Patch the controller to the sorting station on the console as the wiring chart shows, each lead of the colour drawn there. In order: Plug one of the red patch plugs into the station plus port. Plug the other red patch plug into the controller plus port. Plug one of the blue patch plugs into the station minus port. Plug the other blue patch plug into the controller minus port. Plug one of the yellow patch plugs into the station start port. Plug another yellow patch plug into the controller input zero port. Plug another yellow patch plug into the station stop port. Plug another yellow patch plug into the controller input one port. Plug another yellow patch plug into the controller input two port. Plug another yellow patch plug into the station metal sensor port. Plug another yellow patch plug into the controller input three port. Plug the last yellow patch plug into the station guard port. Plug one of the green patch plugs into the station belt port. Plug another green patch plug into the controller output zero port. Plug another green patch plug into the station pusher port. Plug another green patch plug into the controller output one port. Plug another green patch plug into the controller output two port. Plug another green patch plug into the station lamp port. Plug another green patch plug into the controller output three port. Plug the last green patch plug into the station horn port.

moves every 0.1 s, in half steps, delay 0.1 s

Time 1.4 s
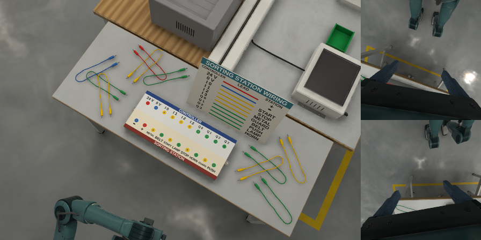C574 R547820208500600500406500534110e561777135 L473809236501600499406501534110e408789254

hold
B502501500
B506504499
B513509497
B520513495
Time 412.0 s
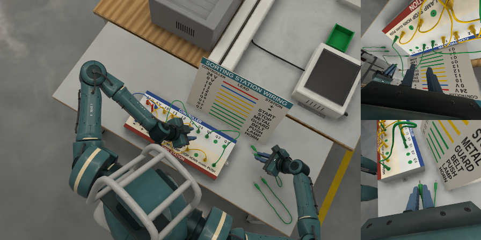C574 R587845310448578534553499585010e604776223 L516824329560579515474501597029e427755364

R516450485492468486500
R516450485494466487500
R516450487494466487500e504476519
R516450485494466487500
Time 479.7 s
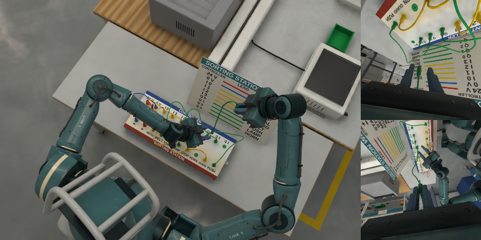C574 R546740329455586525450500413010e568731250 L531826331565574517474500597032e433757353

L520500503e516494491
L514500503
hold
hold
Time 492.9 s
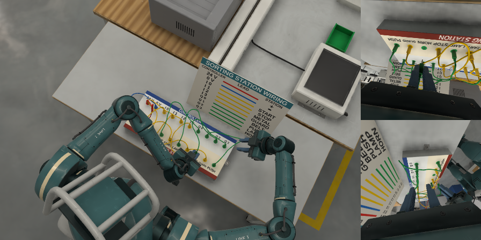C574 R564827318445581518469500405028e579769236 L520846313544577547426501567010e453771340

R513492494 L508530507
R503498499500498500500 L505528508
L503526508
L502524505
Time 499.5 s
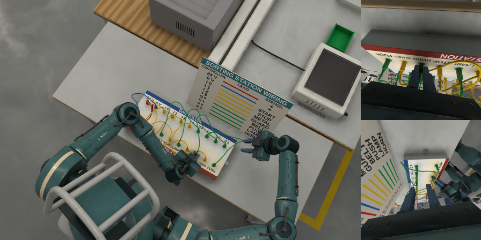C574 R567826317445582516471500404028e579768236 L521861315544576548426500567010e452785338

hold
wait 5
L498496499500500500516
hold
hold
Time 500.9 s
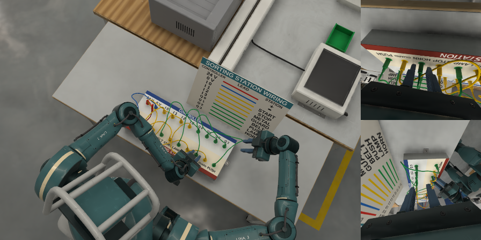C574 R567825317445582516471500404028e579768236 L520860315544576548426501567026e452785338

L494490493
L491484490e504488500
L488480487
L486478486
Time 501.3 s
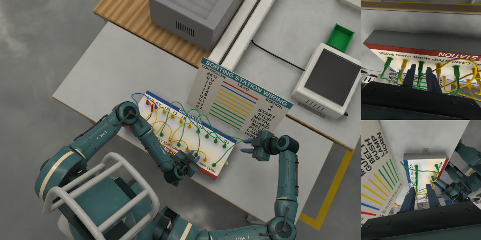C574 R567825317445582516471500404028e579768236 L519858313544576548426501567026e452783338

L486476486
L489476485
L489478485
L490482488
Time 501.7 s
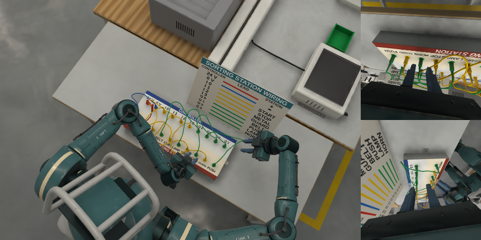C574 R567825317445582516471500404028e579768237 L516853310544576548426501567026e452781339

L493488491
L496494494
hold
hold
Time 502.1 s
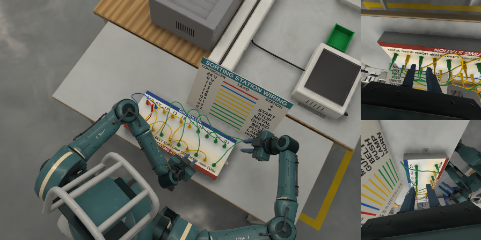C574 R567825317445582516471500404028e579768237 L515850308544576548426501567026e452780339

hold
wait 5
R504498495500500500540 L496492500500500500540
R509496488498502499540 L491484501497500501540
R516490480499504497540 L484472503496500505540e493476512
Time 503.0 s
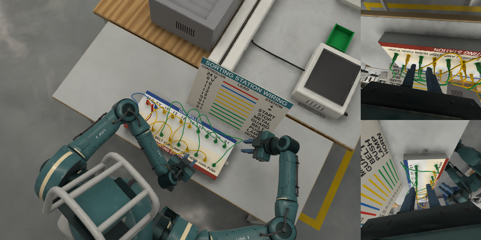C574 R568825316445582516471499404028e579768235 L514848308544577547426501567026e451779340

R522488470500504496540 L475462503495500507540e487466518
R526486459500504496540 L471452504493500508540e478464524
R530482454498506495540 L467448502491502507540e474464524
R531482452498506495540 L465446502490502509540
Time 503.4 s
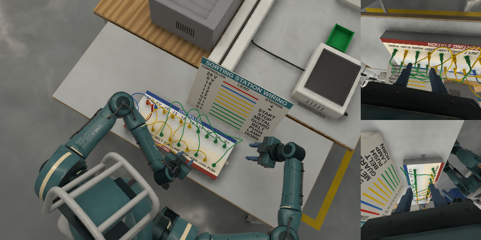C574 R572822309448584517468500405048e580766230 L509840308540581543426500568049e448774343

R532480450498506495540 L467444502490500509540
R532480450497506497540 L467446502492500510540
R534480451497506497540 L465446502492502510539
R534482451498506495500 L463446501490502509500
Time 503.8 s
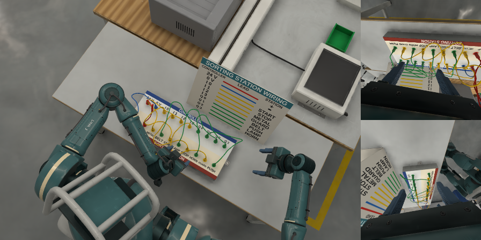C574 R580818299452586519463499407084e580765220 L501828309535586537427500569085e442766349

R535484453498506495500 L465446502490502509500e466464517
R531484458498504495500 L469450503493500508500e469464514
R525486467500504496500e496494477 L473456503493500508500
R517490477499504497500 L480468501
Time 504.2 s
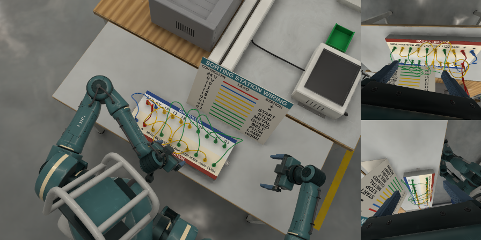C574 R587814289456588519459500409110e579764211 L494817309531590531428501569110e434759352

R511494487 L489478500497500503500
hold
L500498500
R500498500
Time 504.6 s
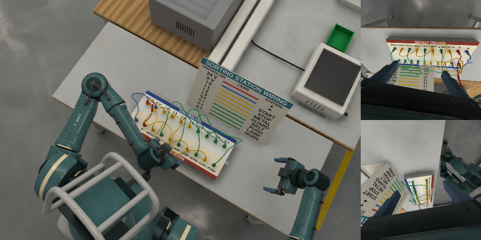C574 R589813287457588520458500409110e578763209 L492813309529591528428501569110e431756353

R500498500
hold
hold
hold
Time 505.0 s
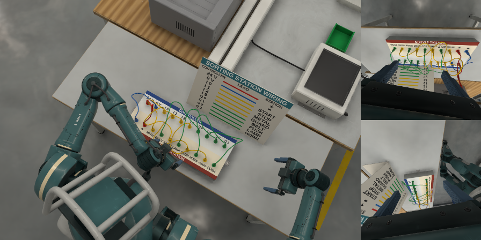C574 R589813287457588520458500409110e578763209 L491813309529591529428501569110e431756353

hold
hold
hold
hold
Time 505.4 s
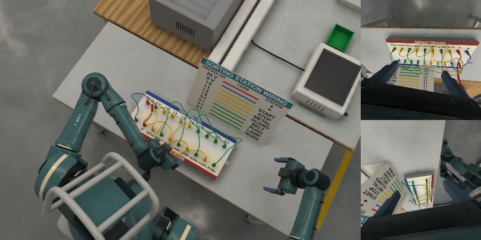C574 R589813287457588519458500409110e578763209 L492813309529591529428501569110e431756353

hold
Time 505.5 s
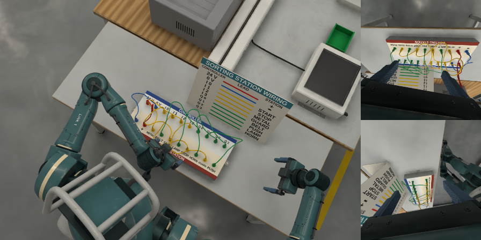C574 R589813287457588519458500409110e578763209 L492813309529591529428501569110e431756353

hold
hold
hold
hold
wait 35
done
